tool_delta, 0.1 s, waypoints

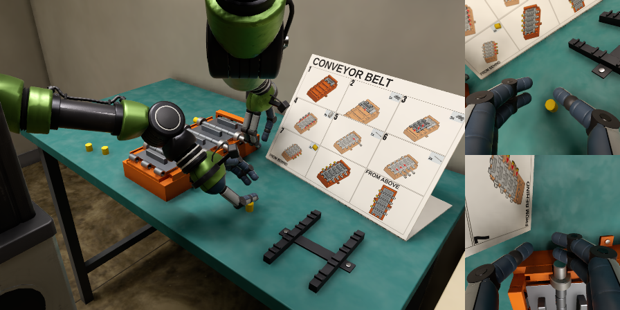R 72 470 907, 0 100 0, -67 0 -75, 24, tips 0 -21 146, 12 20 146, -12 20 147. L 38 475 689, 74 57 37, 13 42 -90, 27, tips 0 23 146, 12 -21 146, -12 -21 147. Base. Camera 1379, 0 50 87, 100 0 0

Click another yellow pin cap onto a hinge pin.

R500500500500501500501t500500500i500501500m500499500 L479512516500500500499t500499500i500500500m500500500 B500500500
